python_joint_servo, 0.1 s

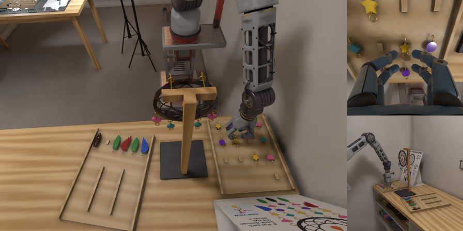R joints -18 55 93 0 32 107, 796 184 854, 0 0 -100, 1 -100 0, 29, tips 18 -23 147, 18 22 147, -18 22 147, -18 -22 147. Torso joints 513. Base. Camera 1146 -105 1551, -56 1 -83, 6 100 -2
arm.servo_j([-0.311, 0.959, 1.630, -0.002, 0.557, 1.876])
arm.gripper.move(0.029)
arm.move_thumb(0.018, -0.023, 0.147)
arm.move_index(0.018, 0.022, 0.147)
arm.move_middle(-0.018, 0.022, 0.147)
arm.move_ring(-0.018, -0.022, 0.147)
torso.move(0.513)
base.move(0.000, 0.000, 0.000)

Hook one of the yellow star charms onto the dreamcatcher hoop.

arm.servo_j([-0.309, 0.966, 1.627, 0.000, 0.546, 1.872])
arm.move_index(0.018, 0.023, 0.147)
arm.move_middle(-0.018, 0.023, 0.147)
arm.move_ring(-0.018, -0.023, 0.146)
